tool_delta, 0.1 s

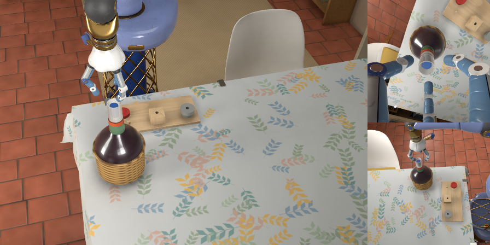R -172 762 850, 0 100 0, 97 0 22, 59, tips 0 -38 146, 33 19 147, -33 19 146. Camera 1084, 2 72 69, 100 -3 0

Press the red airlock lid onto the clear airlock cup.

R504498499500500484500t500500500i500500500m500500500
